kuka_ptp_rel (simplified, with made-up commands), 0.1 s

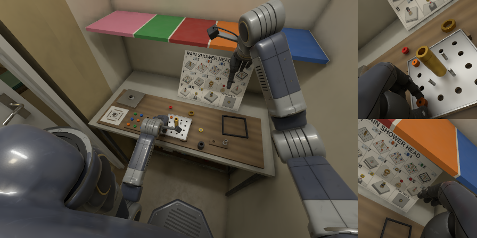R joints -8 76 -36 71 19 -106 40, 591 17 372, 0 0 -100, 100 0 0, 96, tips 15 -12 123, 21 106 124, 4 106 125, -13 107 122, -28 104 102. L joints 38 -3 -29 106 -6 -63 7, 459 262 43, 6 2 -100, -96 -26 -6, 1, tips 16 -36 124, 19 -58 125, 7 -45 64, -10 -43 56, -22 -41 51. Torso joints 656. Camera 102 30 689, 56 24 -79, 39 -92 0

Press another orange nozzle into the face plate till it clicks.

R: PTP_REL {A1 -0.01, A2 0.01, A3 0.00, A4 -0.07, A5 0.00, A6 0.04, A7 -0.01}
L: PTP_REL {A1 0.01, A2 -0.04, A3 0.04, A4 -0.19, A5 0.01, A6 0.22, A7 -0.04}
L: GRIP(0.0)
L: SET_middle({middle_x 0.0, middle_y 0.0, middle_z -1.4})
